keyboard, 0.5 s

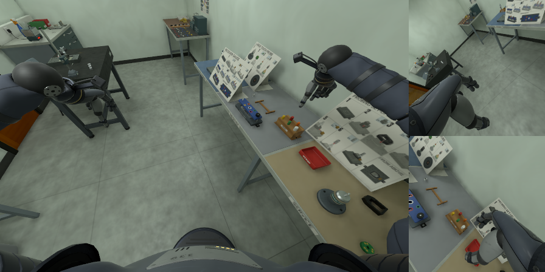R 443 354 500, 0 100 0, 77 0 64, 66, tips 15 6 125, 24 88 126, 6 88 126, -10 40 66, -21 39 59. L -360 345 390, 0 100 0, 17 0 -99, 73, tips 15 -3 125, 24 -91 126, 6 -91 126, -10 -40 66, -21 -39 59. Base. Head 0 50. Camera 678, 0 77 64, 100 0 0

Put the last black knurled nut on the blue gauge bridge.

R> x1 B 151 0 0.3
